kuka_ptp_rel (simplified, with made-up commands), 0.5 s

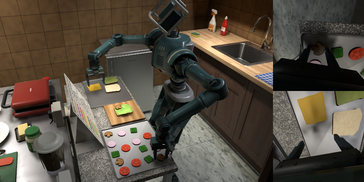R joints 85 30 -92 80 -93 85 132, 532 -151 92, 0 0 -100, -99 -15 0, 100. L joints 66 101 -94 101 -91 62 -94, 279 557 16, 0 0 -100, 100 -7 0, 49. Torso joints 456. Base. Camera 601 1332 915, -21 -83 -52, -97 24 0

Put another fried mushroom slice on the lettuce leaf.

L: PTP_REL {A1 0.12, A2 0.22, A3 0.38, A4 0.14, A5 0.05, A6 0.61, A7 -0.06}
L: GRIP(39.8)
